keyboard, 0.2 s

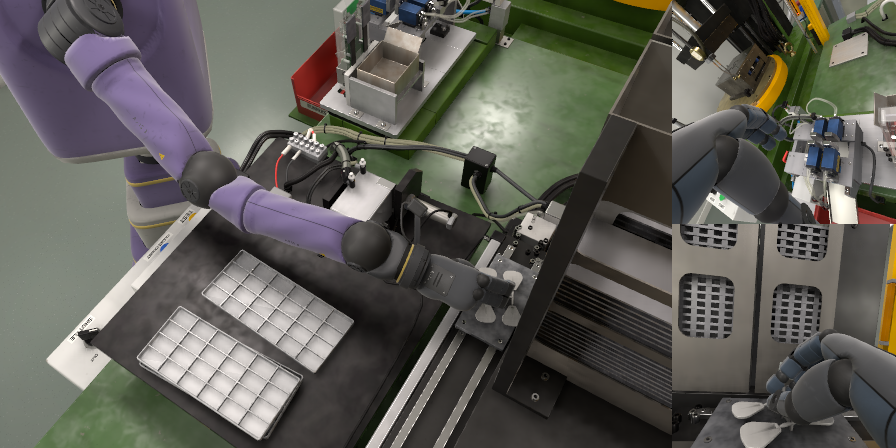R 178 783 411, 77 63 8, 47 -48 -74, 0, tips 18 34 106, 26 47 107, 7 47 107. L -44 633 1138, 0 100 0, -98 0 -20, 83, tips 17 11 104, 26 -92 107, 7 -92 107. Camera 875, -6 82 56, 100 7 0

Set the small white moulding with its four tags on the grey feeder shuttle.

R> z9 thumb 0 -8 0 index 0 7 0 middle 0 7 0
